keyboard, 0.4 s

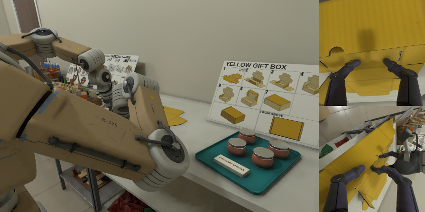R -165 306 684, -27 64 72, -22 -77 60, 38, tips 0 -24 144, 0 30 147. L -180 359 792, 23 95 21, -69 1 72, 55, tips 0 36 146, 0 -36 147. Base. Camera 1178, -1 33 94, 100 3 0

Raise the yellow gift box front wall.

R> d1 f1 z8 thumb 0 -7 2 L> z9
